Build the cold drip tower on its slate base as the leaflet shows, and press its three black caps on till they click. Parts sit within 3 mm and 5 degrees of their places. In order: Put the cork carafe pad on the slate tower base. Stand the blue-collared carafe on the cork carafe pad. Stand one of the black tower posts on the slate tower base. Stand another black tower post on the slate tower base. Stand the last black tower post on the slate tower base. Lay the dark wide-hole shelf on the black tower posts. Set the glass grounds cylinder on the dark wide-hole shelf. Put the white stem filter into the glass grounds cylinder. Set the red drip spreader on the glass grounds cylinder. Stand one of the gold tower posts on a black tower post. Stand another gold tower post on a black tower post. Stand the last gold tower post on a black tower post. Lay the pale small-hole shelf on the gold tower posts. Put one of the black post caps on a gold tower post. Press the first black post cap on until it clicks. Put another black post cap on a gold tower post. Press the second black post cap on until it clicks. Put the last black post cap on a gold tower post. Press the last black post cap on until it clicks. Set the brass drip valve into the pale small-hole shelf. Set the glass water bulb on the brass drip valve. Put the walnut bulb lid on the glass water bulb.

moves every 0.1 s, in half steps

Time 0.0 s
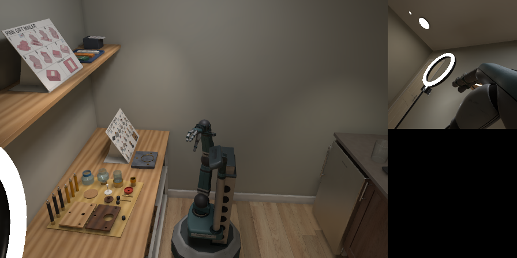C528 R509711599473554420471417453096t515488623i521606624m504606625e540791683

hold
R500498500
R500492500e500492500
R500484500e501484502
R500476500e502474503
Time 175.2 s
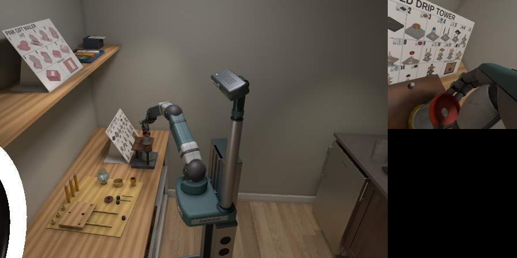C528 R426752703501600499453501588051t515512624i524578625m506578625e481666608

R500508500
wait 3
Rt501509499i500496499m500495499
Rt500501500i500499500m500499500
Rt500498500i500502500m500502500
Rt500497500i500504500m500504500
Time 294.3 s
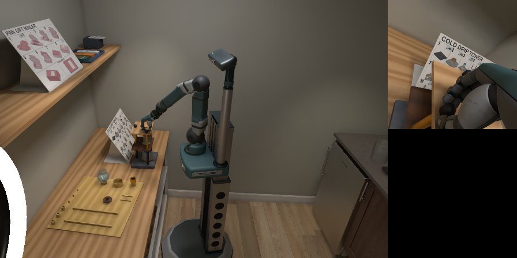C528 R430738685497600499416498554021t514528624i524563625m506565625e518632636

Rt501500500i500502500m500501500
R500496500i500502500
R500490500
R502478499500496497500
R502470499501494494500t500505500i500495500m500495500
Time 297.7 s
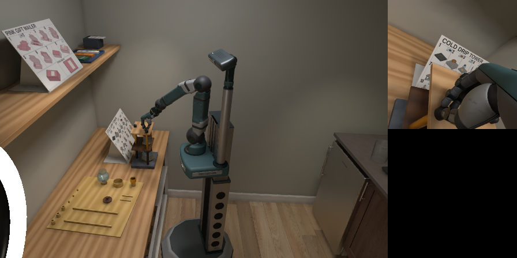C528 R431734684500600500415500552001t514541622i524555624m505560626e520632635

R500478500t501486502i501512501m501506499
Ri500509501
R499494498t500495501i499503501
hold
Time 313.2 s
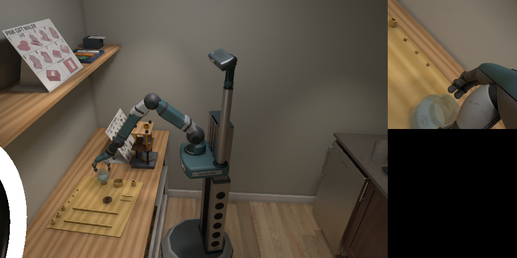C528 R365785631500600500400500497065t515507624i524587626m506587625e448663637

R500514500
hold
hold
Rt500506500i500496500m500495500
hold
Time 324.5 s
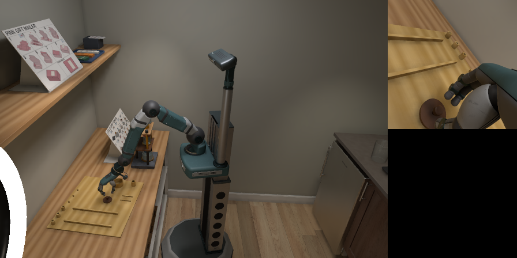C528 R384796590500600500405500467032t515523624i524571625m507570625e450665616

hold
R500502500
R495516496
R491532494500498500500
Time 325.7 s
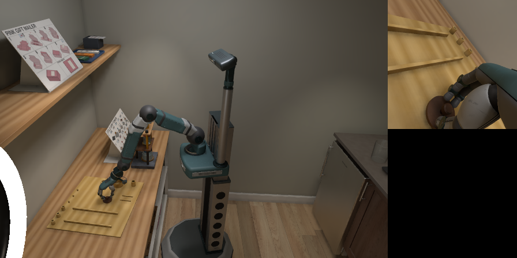C528 R383804589500600500406500467025t516527624i524567625m507566625e446672615

R500500500500500500500t500503500i500496500m500495500
Rt500503500i500496500m500495500
Rt499503500i500496500m500495500
Rt499503500i500496500m500495500
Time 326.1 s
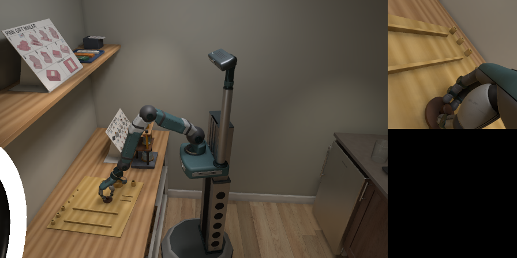C528 R383804589500600500406500467016t515530624i524562625m507560625e446672615

Rt500503500i500496500m500495500
Rt500499500i500495500m500499500
Ri500495500
Ri500495500
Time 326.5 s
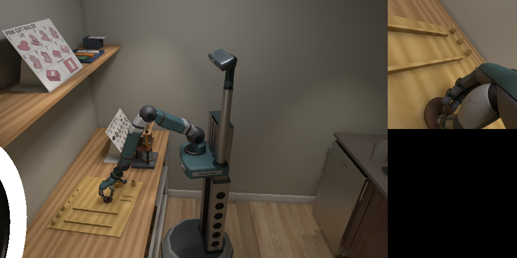C528 R383803589500600500406500467014t515529624i524557626m507558626e446672615

Rt500501500i500498500m500499500
Rt501506499i499499499m499497499
Rt501509498i499498498m499496498
Rt501507499i499498499
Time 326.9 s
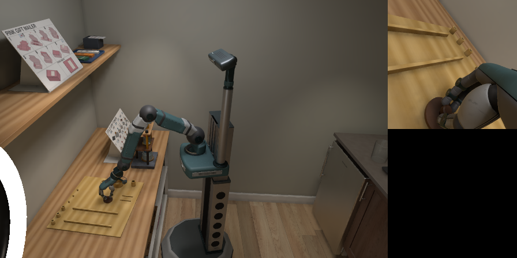C528 R383804589500600500406500467012t515530624i524557625m506557625e446672615

hold
Rt500507498i499496499m500497499
hold
Rt500508498i499495499m500496499
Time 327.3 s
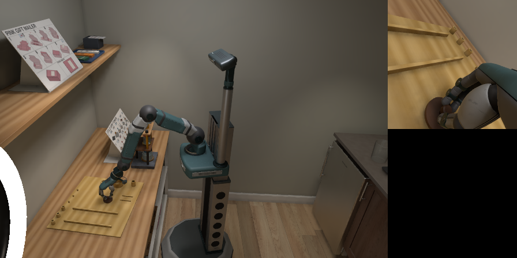C528 R383804589500600500406500467011t515531624i523557625m506557625e446672615

hold
hold
R502478503
R506454511500502500500
R514434535500506500500
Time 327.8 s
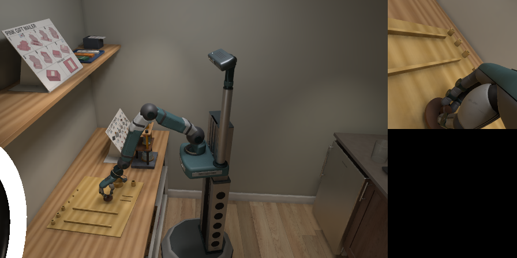C528 R383799590500600500405500467011t515531624i523557626m506557626e448668616

R522426556500510500500
R525420566500512500500
R526420571500512500500t500510498i499495498m500495498
R526420571502514499500t500511497i499494498
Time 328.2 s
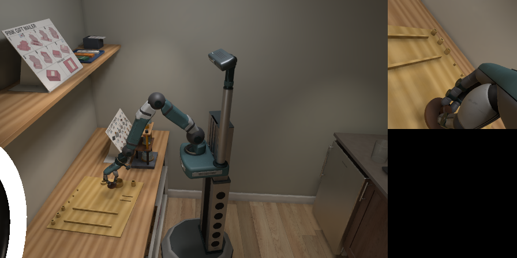C528 R388783602499600500403499475011t515531624i523557626m506557626e458654624

R526420571502514499500t501512496m500494497
R526420571502514499500
R527418572500514500500t501511497
R525418574500516500500
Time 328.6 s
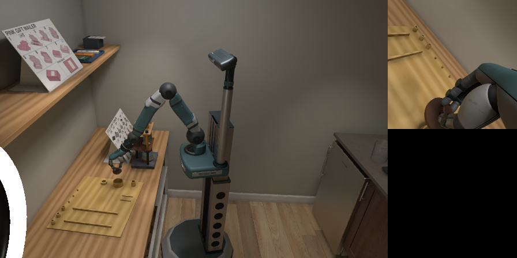C528 R394766617499600500401499485010t515531624i524556626m507557625e474642633

R525420574502516499500
R524420572502516499500
R524420572502516499500
R525418574502518499500
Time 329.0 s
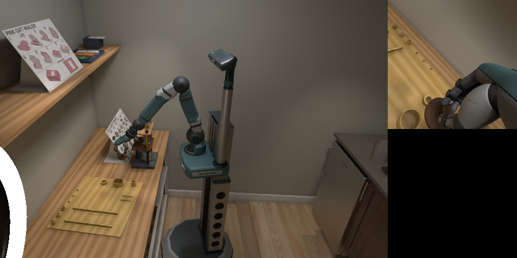C528 R400749631499600500400499497011t515531624i523556626m507556625e492635638

R526418575502518499500
R525418574500518500500
R525418574500518500500
R524418575502520499500
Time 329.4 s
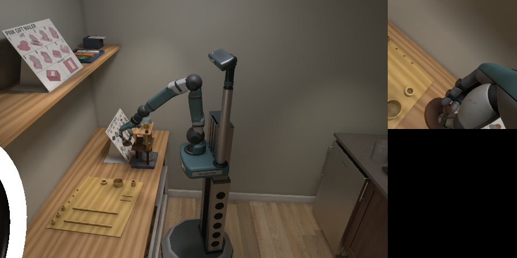C528 R405734644499600500400499509011t515531624i523556626m507556625e509632639

R525420576502520499500
R526420578502520499500
R527422580502520499500
R531430584502522499500
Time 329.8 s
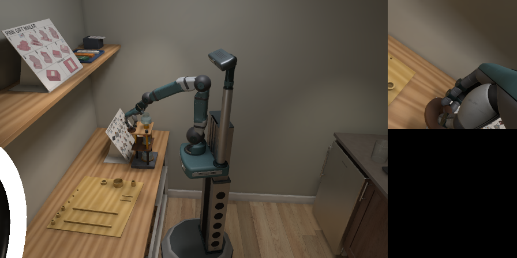C528 R411715660499600500403499524011t515531624i523556626m507556625e521632637

R533438590500526500500
R533448598500528500500
R536458601502528499500
R538468604502528499500
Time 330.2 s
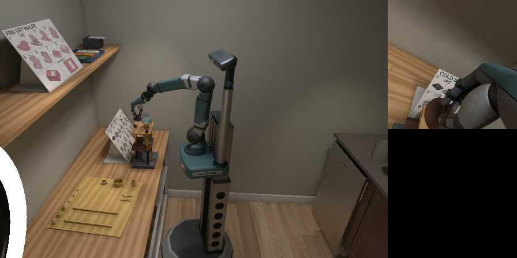C528 R418704679499600500410499543011t515531624i523556626m507556625e525633634

R538474607502528499500
R538480604502526499500
R534486592502524499500
R525504564502516499500
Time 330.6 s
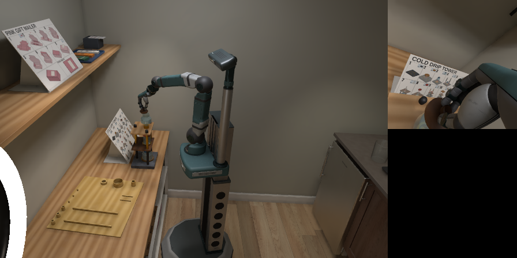C528 R425700698499600500419499559011t515531624i523556626m507556625e522632633

R515518536502508499500
R506516518t501510498m500496499
Rt501508498i499496498m500497499
hold
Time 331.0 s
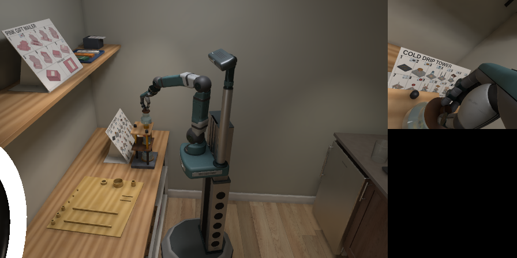C528 R427702703500600501421500562011t515531624i523556626m507557626e520632634

R501500502m499496498
hold
R498504504501500502500
R496506505503498500500
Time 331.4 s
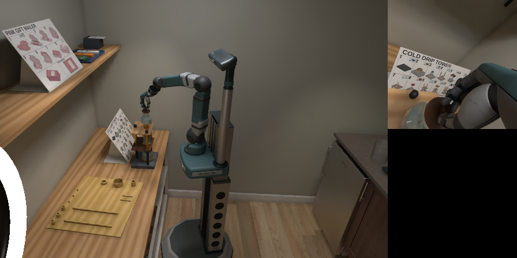C528 R427702703500600501421499562011t515531624i523557625m506557626e520632634

R495508504503498500500
R497508502
R500510500
R500510500
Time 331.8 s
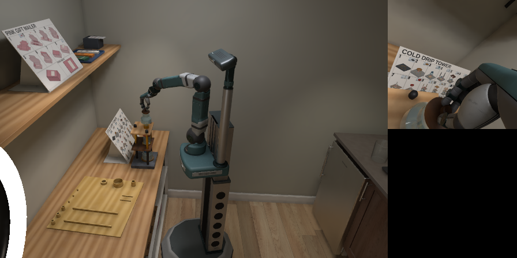C528 R427704704499600502421498561011t515531624i523557625m506557626e519632634

R500510500
R500510500
R500510500
R500510500
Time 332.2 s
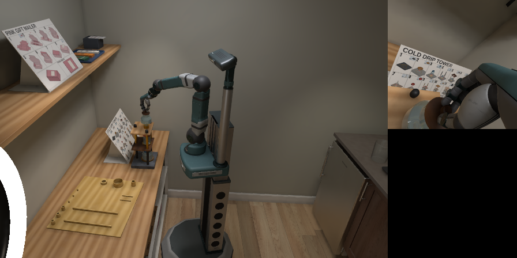C528 R427707704499600502421498561011t515531624i523557625m506557626e519632635

hold
hold
Rt500507498m500497499
Rt500503499i500498499m500499499
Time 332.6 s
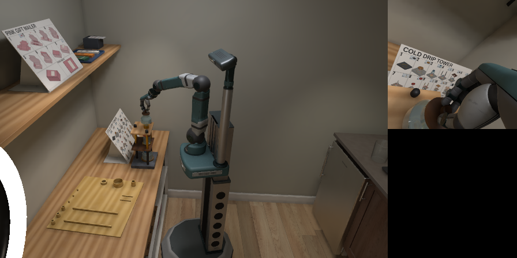C528 R427707704499600502421498561011t515531624i523557625m506557626e519632635

Rt500499500i500501500m500501500
Rt500498500i500503500m500503500
Rt500496500i500505500m500504500
Rt500491500i500512500m500512500
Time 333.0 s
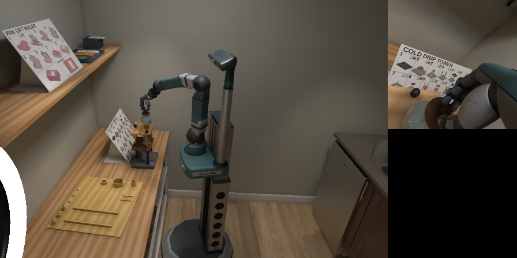C528 R427707704499600502421498561017t514528624i524560625m506560626e519632635

Rt501495500i500510500m500510500
Rt501498500i500506500
hold
Rt500501500
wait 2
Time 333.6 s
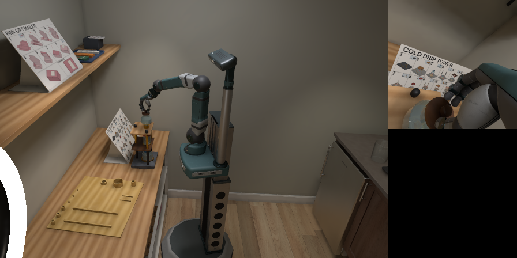C528 R427707704499600502421498561031t515524624i524569625m506570626e519632635

R500478500
R500452500
R500428500
R500418500
